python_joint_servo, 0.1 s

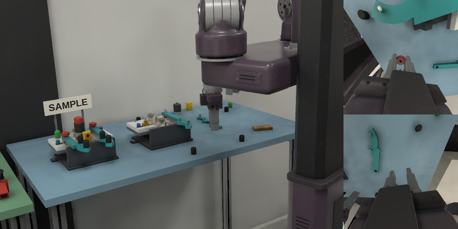R joints 18 38 37 89 -1 16 -17, 414 -305 121, 0 0 -100, -1 -100 0, 32. L joints -45 33 64 70 0 12 94, 298 -52 61, 1 -1 -100, 75 -67 1, 23. Torso joints 896. Base. Camera -671 1072 527, 70 -66 -27, -70 -71 -5
right.servo_j([0.314, 0.657, 0.637, 1.558, -0.013, 0.284, -0.291])
right.gripper.move(0.032)
left.servo_j([-0.793, 0.570, 1.117, 1.227, -0.002, 0.214, 1.638])
left.gripper.move(0.023)
torso.move(0.896)
base.move(0.000, 0.000, 0.000)

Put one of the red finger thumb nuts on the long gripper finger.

left.servo_j([-0.702, 0.566, 1.053, 1.199, -0.010, 0.313, 1.860])
left.gripper.move(0.000)
